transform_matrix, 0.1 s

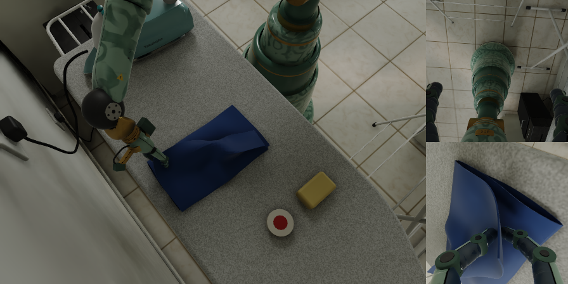R 179 -607 915, 52 18 -84, -76 -34 -55, 0, tips 0 -5 96, 0 6 97. L 357 -25 1144, 0 0 -100, 0 -100 0, 83, tips 0 50 96, 0 -49 97. Camera 383 -651 1533, -27 23 -94, 63 77 1
right matrix: 0.385 -0.764 0.518 0.179 -0.922 -0.344 0.178 -0.607 0.042 -0.546 -0.837 0.915; gripper: 0.000; thumb: 0.000 -0.005 0.096; index: 0.000 0.006 0.097
left matrix: 1.000 0.001 -0.002 0.357 0.001 -1.000 0.003 -0.025 -0.002 -0.003 -1.000 1.144; gripper: 0.083; thumb: 0.000 0.050 0.096; index: 0.000 -0.049 0.097

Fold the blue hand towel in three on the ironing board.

right gripper: 0.021; thumb: 0.000 -0.017 0.096; index: 0.000 0.016 0.096
left matrix: 1.000 0.001 -0.002 0.357 0.001 -1.000 0.004 -0.025 -0.002 -0.004 -1.000 1.144
